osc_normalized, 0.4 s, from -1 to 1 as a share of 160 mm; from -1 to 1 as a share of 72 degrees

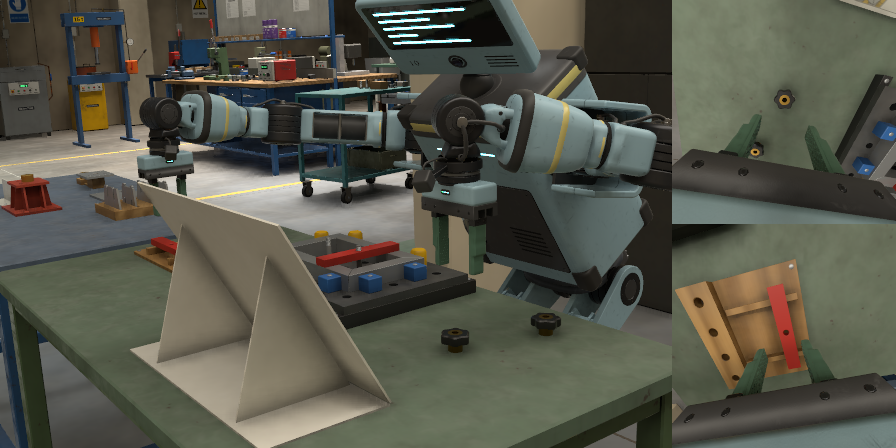R 661 -425 118, 0 0 -100, 100 0 0, 48. L 544 375 137, 0 0 -100, 1 -100 0, 62. Base. Camera 1335 1242 465, -54 -81 -22, -83 56 -5

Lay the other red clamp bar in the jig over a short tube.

[0.004, -0.013, -0.093, 0.000, -0.001, 0.004, 0.13, 0.000, 0.000, 0.000, 0.000, 0.000, 0.000, -0.12, 0.000, 0.000, 0.000]
